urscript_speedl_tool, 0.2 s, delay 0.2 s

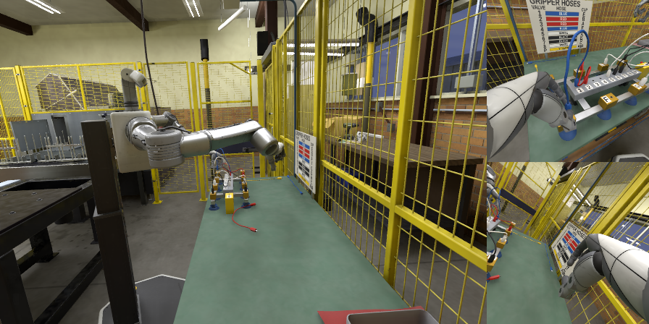R 132 257 1051, 19 88 44, 35 -48 81, 13, tips 16 31 122, 18 71 123, 7 47 80, -11 44 72. L -195 408 1625, -5 82 -57, -100 0 10, 1, tips 18 -39 122, 19 -64 123, 7 -48 67, -11 -46 60. Base. Camera 1369, -1 22 98, 100 4 0

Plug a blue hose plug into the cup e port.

speedl(in_tool([0.000, 0.000, 0.000, 0.00, 0.00, 0.00]), a=5) # right
rq_move(224) # right
set_thumb([0.000, 0.000, 0.000]) # right
set_index([0.000, 0.000, 0.000]) # right
set_middle([0.000, 0.000, 0.000]) # right
set_ring([0.000, 0.000, 0.000]) # right
speedl(in_tool([-0.011, -0.002, 0.019, 0.00, 0.00, 0.00]), a=5) # left
rq_move(255) # left
set_thumb([0.000, 0.000, 0.000]) # left
set_index([0.000, 0.000, 0.000]) # left
set_middle([0.000, 0.000, 0.000]) # left
set_ring([0.000, 0.000, 0.000]) # left
set_base([0.000, 0.000, 0.00])
